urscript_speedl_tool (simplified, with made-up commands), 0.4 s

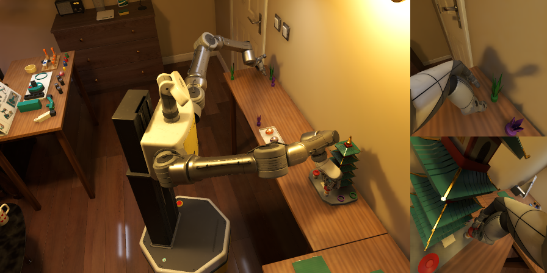R 450 1125 862, 0 100 0, 67 0 -74, 2, tips 17 40 134, 26 59 136, 7 58 135, -11 47 60. L 310 1152 1846, 50 87 -1, -2 0 -100, 24, tips 14 -22 134, 16 -78 135, 7 -47 80, -11 -43 72. Base. Camera 1995, -5 68 73, 100 8 0

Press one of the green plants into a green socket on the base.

right: speedl(in_tool([0.000, 0.000, 0.014, -0.06, -0.02, 0.00]), a=5)
right: rq_move(254)
right: set_thumb([-0.003, 0.000, 0.000])
right: set_index([0.000, 0.000, 0.000])
right: set_middle([0.000, 0.000, 0.000])
right: set_ring([0.000, 0.000, 0.000])
left: speedl(in_tool([0.013, 0.003, 0.032, 0.00, 0.00, 0.00]), a=5)
left: rq_move(196)
left: set_thumb([0.000, 0.000, 0.000])
left: set_index([0.000, 0.000, 0.000])
left: set_middle([0.000, 0.000, 0.000])
left: set_ring([0.000, 0.000, 0.000])
set_base([0.000, 0.000, 0.000])
